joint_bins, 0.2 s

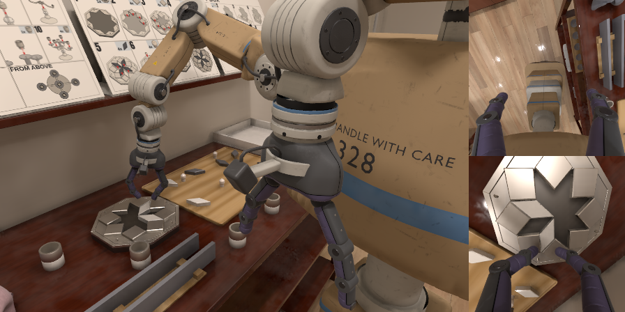R joints 1 112 -43 113 -40 -4 143, 213 -598 824, 8 -14 -99, 80 -58 14, 27, tips 0 -22 146, 0 21 147. L joints 125 -14 -89 87 -84 32 -76, 283 -32 1032, 0 0 -100, 0 -100 0, 126, tips 0 75 146, 0 -74 147. Torso joints 468. Base. Camera 513 140 1276, -59 -70 -40, -77 64 1

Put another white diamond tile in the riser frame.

135 139 102 133 152 125 96 62 128 127 128 128 129 128 128 128 128 128 128 128 128 255 128 128 128 128 128 128 128 128 128 128
